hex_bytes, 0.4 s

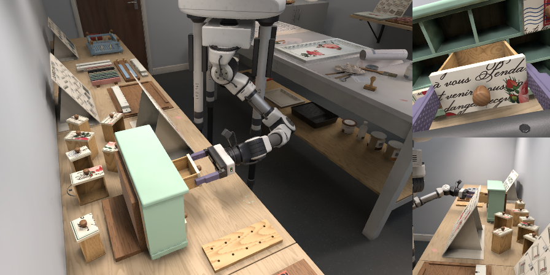R -42 575 684, -92 11 -37, -37 -1 93, 100. Base. Camera 718, 0 55 83, 100 0 0

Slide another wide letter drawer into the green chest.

7958368718919287F42D8800800800
